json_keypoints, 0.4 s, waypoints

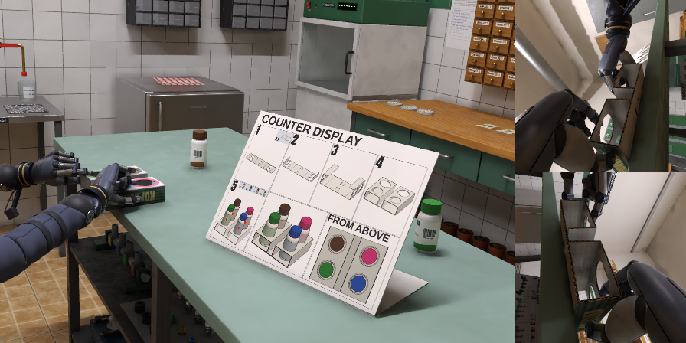R 549 -49 38, 91 26 -33, -3 82 57, 20, tips 15 23 124, 15 71 125, 6 43 74, -10 40 66, -21 39 59. L 473 98 34, 97 -19 -14, 7 79 -61, 24, tips 13 -20 124, 14 -74 125, 7 -44 73, -10 -40 65, -21 -39 58. Base. Camera 139 -1373 510, 47 83 -29, 88 -47 6
{"right": {"points": [440.5, -80.8, 77.9, 549.7, -65.5, 26.6, 548.6, -33.0, 49.1], "thumb": [14.8, 22.5, 124.3], "index": [14.9, 71.0, 125.5], "middle": [6.2, 43.1, 73.7], "ring": [-9.8, 40.2, 66.2], "little": [-21.4, 39.2, 59.4]}, "left": {"points": [356.3, 121.2, 50.5, 474.5, 115.2, 21.0, 471.3, 80.6, 47.4], "thumb": [12.7, -19.9, 124.5], "index": [14.2, -73.6, 125.5], "middle": [6.6, -43.6, 72.7], "ring": [-9.9, -40.0, 64.7], "little": [-21.3, -39.3, 58.5]}, "base": [0.0, 0.0, 0.000]}

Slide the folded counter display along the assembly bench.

{"right": {"points": [440.7, -80.1, 73.5, 549.4, -63.6, 22.0, 548.4, -33.8, 42.2], "thumb": [15.0, 22.7, 124.3], "index": [16.7, 63.9, 124.4], "middle": [6.1, 43.3, 73.0], "ring": [-9.9, 40.2, 66.5], "little": [-21.5, 39.2, 58.8]}, "left": {"points": [356.8, 122.2, 45.1, 474.3, 110.2, 19.6, 472.2, 87.4, 37.0], "thumb": [15.3, -21.9, 124.5], "index": [15.0, -69.3, 125.4], "middle": [6.3, -43.9, 72.5], "ring": [-9.9, -40.1, 64.6], "little": [-21.2, -39.5, 58.6]}}
